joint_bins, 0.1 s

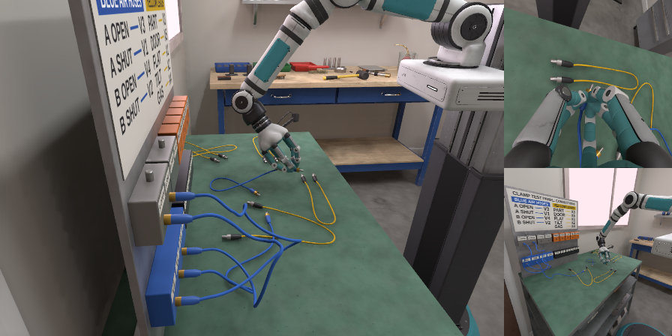R joints -1 69 76 17 75 -58, 513 83 71, -62 26 -74, 59 78 -21, 3, tips 0 -9 143, 8 -3 142, 4 6 142, -4 13 145, -10 -8 145. Torso joints 850. Base. Camera 638 1001 520, 1 -90 -45, -100 -1 1

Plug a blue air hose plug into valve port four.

128 119 139 138 121 134 26 128 128 128 128 128 128 128 128 128 128 128 128 128 128 128 128 128 128 128
